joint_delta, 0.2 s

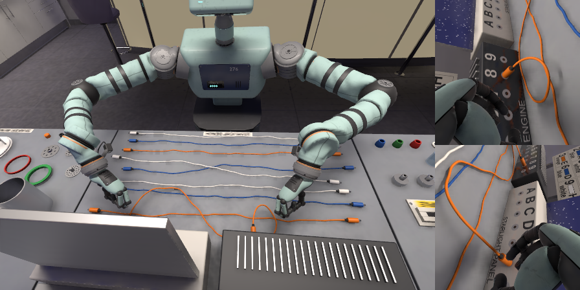R joints 67 74 -44 95 108 -64 -24, 614 -282 77, 35 -16 -92, 40 92 -1, 12, tips 14 22 90, 15 57 92, 6 37 62. L joints 77 70 -58 106 82 -64 15, 608 205 75, 35 25 -90, -59 81 -1, 12, tips 14 -22 91, 14 -57 92, 5 -37 63. Torso joints 176. Base. Camera 857 60 634, -65 -10 -75, -8 99 -6

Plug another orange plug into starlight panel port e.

R494536485552413524635499t500500500i500500500m500500500 L498516498518476477570499t500500500i500500500m500500500
